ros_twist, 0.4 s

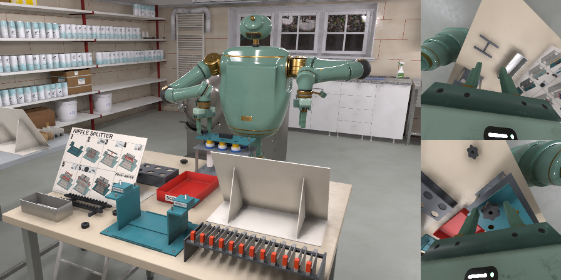R 326 -166 210, 0 0 -100, -89 46 0, 55. L 342 324 299, 0 0 -100, 96 30 0, 40. Base. Camera 1939 570 663, -88 -38 -27, -40 92 1

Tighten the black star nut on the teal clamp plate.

right_twist: {linear: {x: 0.001, y: 0.000, z: 0.000}, angular: {x: 0.00, y: 0.00, z: 0.56}}
right_gripper: {position: 0.055}
left_twist: {linear: {x: 0.000, y: 0.000, z: 0.000}, angular: {x: 0.00, y: 0.00, z: 0.00}}
left_gripper: {position: 0.040}
cmd_vel: {linear: {x: 0.000, y: 0.000}, angular: {z: 0.000}}
